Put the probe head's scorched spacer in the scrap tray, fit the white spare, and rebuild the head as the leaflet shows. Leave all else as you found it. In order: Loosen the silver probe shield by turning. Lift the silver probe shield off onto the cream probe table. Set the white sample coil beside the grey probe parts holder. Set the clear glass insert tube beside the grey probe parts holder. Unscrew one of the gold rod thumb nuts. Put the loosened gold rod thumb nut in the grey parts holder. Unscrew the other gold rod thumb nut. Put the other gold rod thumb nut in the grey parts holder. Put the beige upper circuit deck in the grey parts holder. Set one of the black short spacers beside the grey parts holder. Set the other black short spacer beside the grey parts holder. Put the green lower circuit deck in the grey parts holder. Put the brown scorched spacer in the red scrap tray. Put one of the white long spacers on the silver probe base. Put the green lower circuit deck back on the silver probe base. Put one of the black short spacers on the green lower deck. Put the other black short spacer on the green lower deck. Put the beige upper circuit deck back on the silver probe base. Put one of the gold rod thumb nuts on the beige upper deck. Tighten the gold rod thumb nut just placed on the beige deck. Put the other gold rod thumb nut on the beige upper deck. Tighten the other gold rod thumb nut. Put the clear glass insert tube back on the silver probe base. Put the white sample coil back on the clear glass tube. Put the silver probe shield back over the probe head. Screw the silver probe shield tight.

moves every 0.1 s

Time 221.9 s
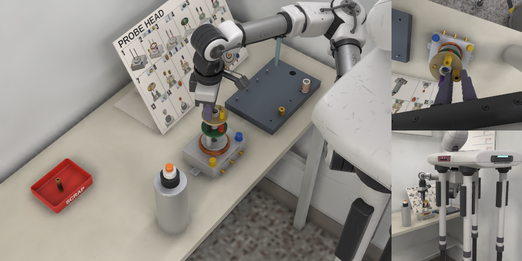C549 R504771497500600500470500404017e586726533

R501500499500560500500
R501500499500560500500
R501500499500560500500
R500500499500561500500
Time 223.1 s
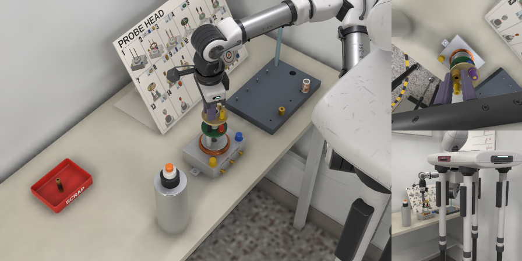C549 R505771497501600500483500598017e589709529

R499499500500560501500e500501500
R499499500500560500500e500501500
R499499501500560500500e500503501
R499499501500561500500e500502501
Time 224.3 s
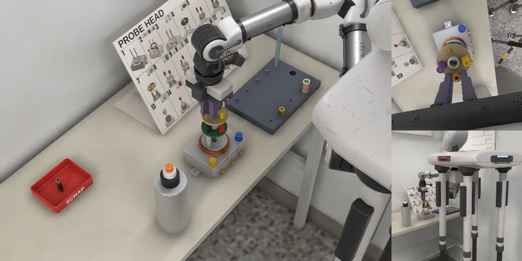C549 R504771497500600499571500430017e589706527

hold
R500499500501496500500
R499497499500475500500
R499495499500453500500
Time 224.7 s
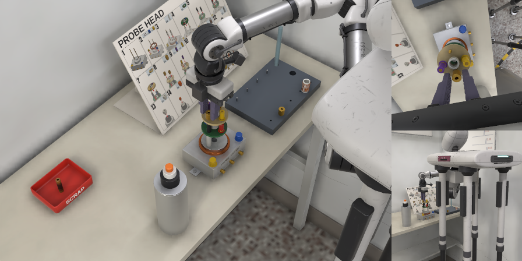C549 R505771497500600500574500433023e589706528

R500497500500442500500e495524508
R500499500500440500500
R500500501500440500500
R500500501500440500500
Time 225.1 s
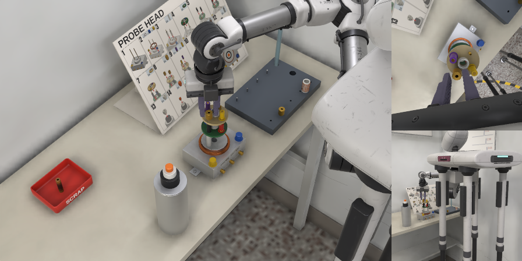C549 R504770497500600500598500522023e588716531

R500500500500440500500
R500500499500440500500e494522505
R500500500501440500500
R500501500500440500500e499505501
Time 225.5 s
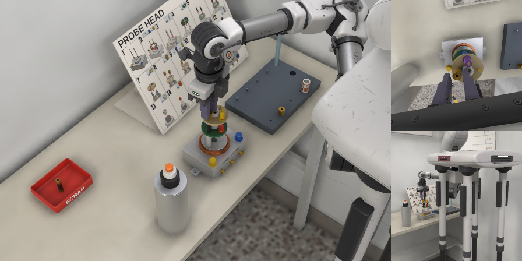C549 R505770497500600500545500589023e586725533

R500500500500440500500e500500500
R500500500500440500500e499501500
R500500500500440500500e501499500
R501500500500440500500
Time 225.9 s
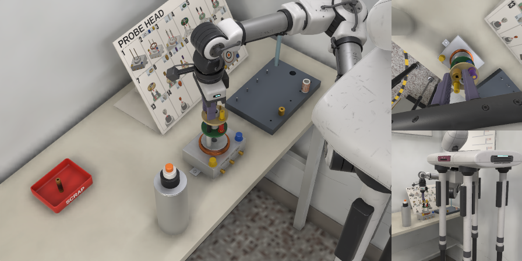C549 R504770497500600500459500591023e586724533

R501500500500440500500e501497499
R500500500500440500500e501495499
R499500500500440500500
R499500500500439500500e500499500
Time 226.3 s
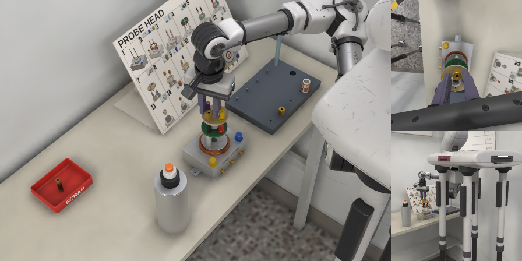C549 R505770497500600501404500526023e586725533

R500501500500439500500
R501500500500440500500e501497499
R500499500500440499500e500498500
R499499501500440499500e498503501
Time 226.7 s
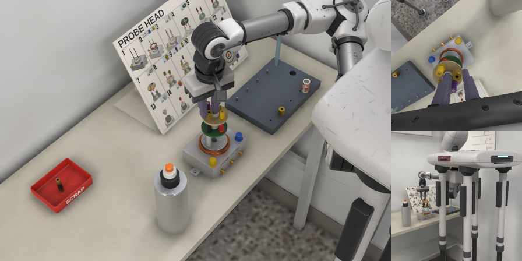C549 R505770497500600500419500441023e586724533

R499501500500440500500e501498500
R499502500500440500500e501498500
R501503500500440500500
R501504500500444500489
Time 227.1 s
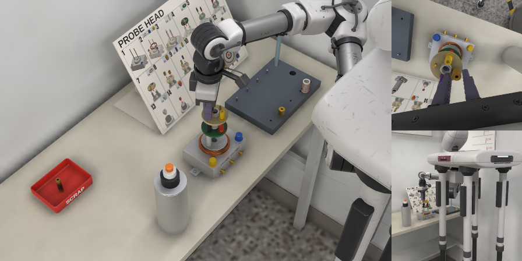C549 R504770497500600500494500400023e586726533

R500503500500463500500
R500501500500484499500
hold
R500500500
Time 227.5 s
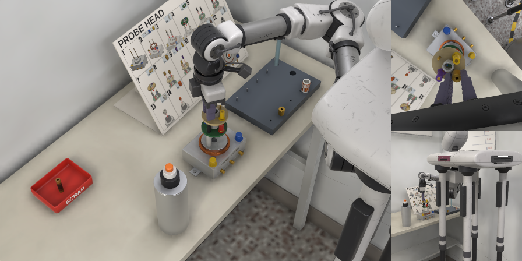C549 R505771497500600500528500404017e585730534

R500500500500500500500
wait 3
R500500500500525500500
R500500500500550500500
R501500500500560500500
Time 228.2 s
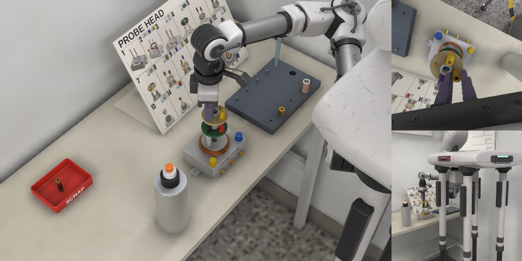C549 R505771497500600500493500400017e586727533

R501500500500560500500
R501500500500560500500
R501500499500560500500
R501500499500561500500
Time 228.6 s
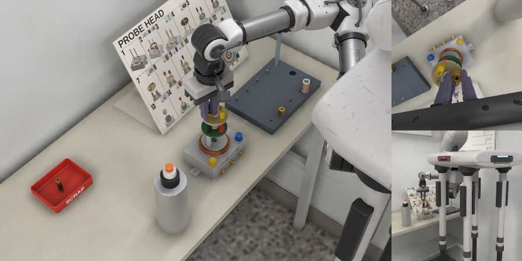C549 R505771497500600500412500452017e588719532

R501500499500561500500
R501500499500560500500
R501500500500560499500
R501500500500560499500e501490497
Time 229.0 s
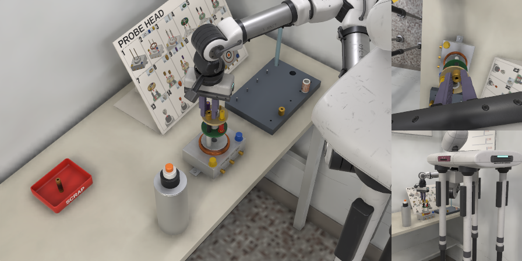C549 R505771497500600500404500527017e589710529

R501500500500561500500e501493497
R501500500500561500500e500501500
R501500500500561500500e500498499
R501499500500560500500e499503501
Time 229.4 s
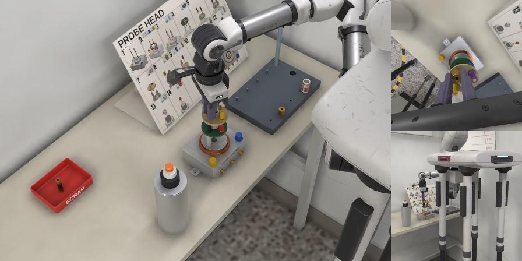C549 R504771497500600500472500596017e589709529

R501499500500560500500e499499499
R500500499500560500500e498504501
R500500499500561500500e499498499
R500500499500561500500e499500500
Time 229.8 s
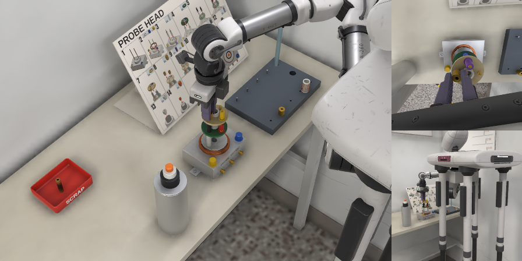C549 R504771497500600500547500588017e589709529

R501500500500560500500e500498499
R500500499500560500500e499503501
R500500499500561500500e499500500
R500500499500561500500e499502501
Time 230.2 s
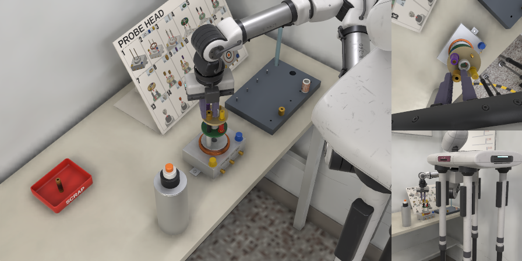C549 R504771497500600500600500507017e589709529

R500500499500560500500e500501501
R500500499500560500500
R500500499500557500514
R500500499500536500506
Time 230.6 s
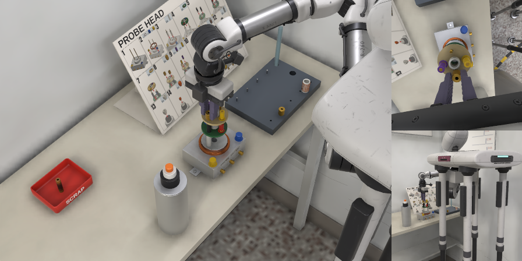C549 R504771497500600501572500431017e589705527

R500500499499513500500
hold
R500499500500496500500
R500496500500475500500
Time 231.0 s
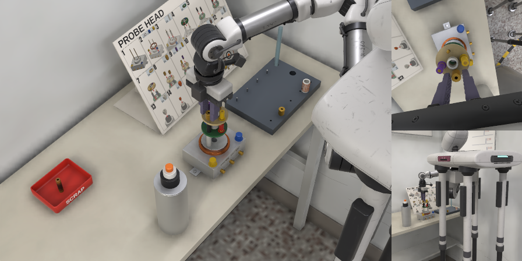C549 R505771497500600500573500432023e589704527

R500495500500453500500
R500496500500442500500e499525510
R500499500500440500500
R499500501500440500500
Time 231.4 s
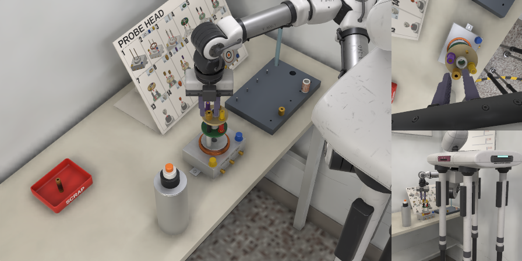C549 R505770497500600500600500499023e589712530

R499500500500440500500
R500500500500440500500
R501500500500440500500
R500500501500440500500e496523505
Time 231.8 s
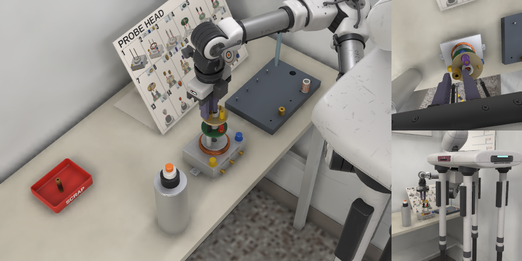C549 R505770497500600500556500583023e587721532

R500501500500440500500e496516503
R500501500500440500500e499502500
R500500500500440500500
R500499500500440500500e501499500
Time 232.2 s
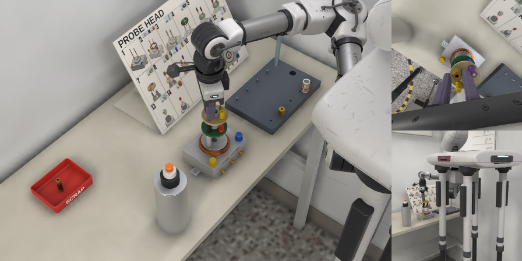C549 R505770497500600500471500596023e586725533

R500500500500439500500e502498500
R500500500500439500500e499502500
R500500500500440500500e500497499
R500500500500440500500
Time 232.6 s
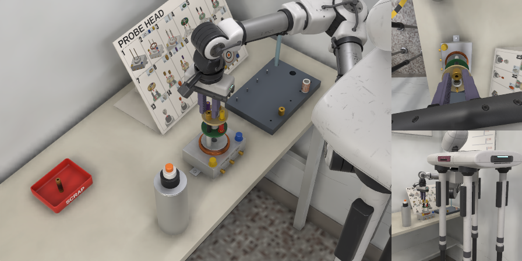C549 R505770497500600500407500537023e586724533

R500500500500440500500e501499500
R500500500500440500500e500497499
R500500500500440499500
R500500500500440499500e500498500
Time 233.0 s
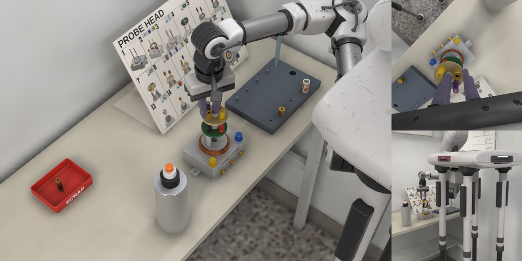C549 R505770497500600500413500451023e586725533

R500500500500440500500e501499500
R500501500500440500500e501499500
R500502500500440500500e501499500
R500503500500440500500
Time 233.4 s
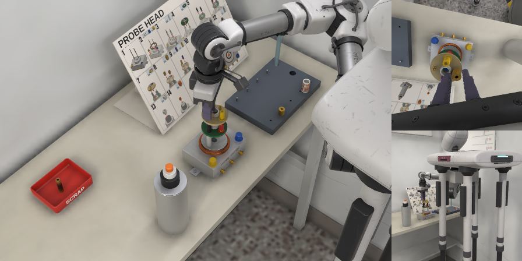C549 R505770497500600500482500402023e586724533

R500504500500443500489
R500503499500463500500
R501501500500484500500
R501500500
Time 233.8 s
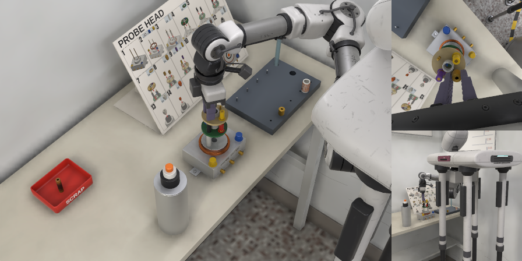C549 R504771497499600500527500404017e586729534

hold
hold
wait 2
R501500499500525499500
R501500499500550499500
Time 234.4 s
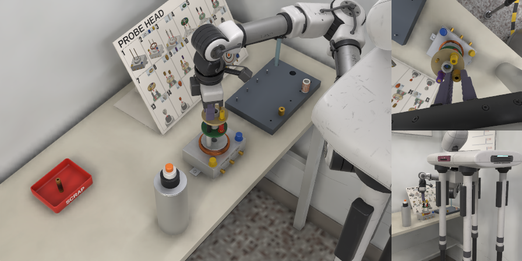C549 R505771497500600500504500400017e586728534

R501500500500561500500
R501500500500561500500e506478496
R501500500500561500500
R501500500500562500500
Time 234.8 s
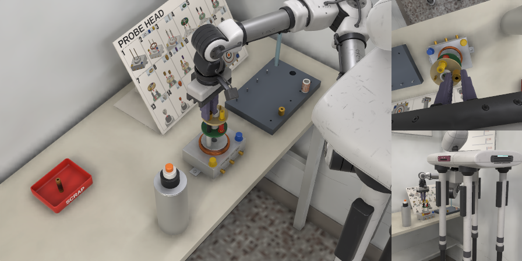C549 R505771497500600500426500433017e588720532

R501500500500562500500
R501500500500562500500
R501500500500562500500
R501500500500562500500e502485495
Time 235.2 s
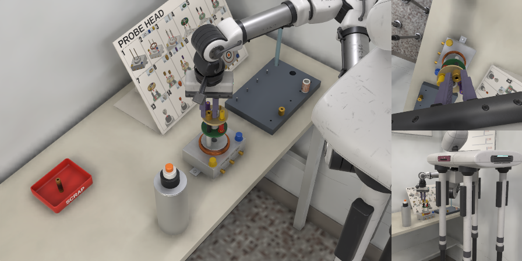C549 R505771497500600501401500516017e589711529

R501500500500562500500e501493497
R501500500500561500500e500500500
R501500500500561500500e501500500
R501501500500562500500e501502501
